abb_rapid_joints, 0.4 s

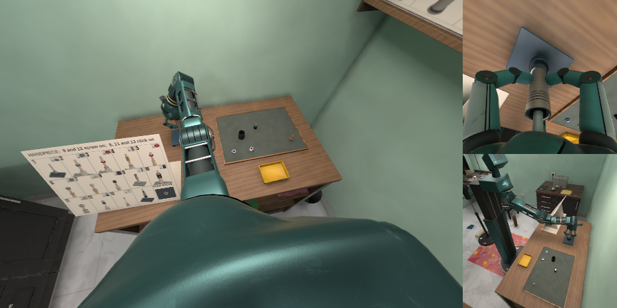R joints 5 61 42 40 -97 100, 669 23 900, 0 0 -100, -12 -99 0, 22, tips 0 -21 136, 16 9 136, -16 9 136. Torso joints 614. Base. Camera 98 -25 1493, 48 -19 -86, -36 -93 0
MoveAbsJ [4.7,60.6,41.7,40.5,-97.5,99.6], vmax, fine, tool0;
g_MoveTo 22.3;
Set_thumb [0.0,-21.1,136.3];
Set_index [15.9,9.2,135.9];
Set_middle [-16.3,9.4,135.6];
Set_torso [613.7];
Set_base [0.0,0.0,0.0];

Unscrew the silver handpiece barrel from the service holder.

MoveAbsJ [4.6,62.3,38.1,40.3,-98.2,96.0], vmax, fine, tool0;
g_MoveTo 27.0;
Set_thumb [0.0,-24.2,136.6];
Set_index [18.0,10.5,136.4];
Set_middle [-17.8,9.9,135.7];
Set_base [0.0,0.1,0.0];
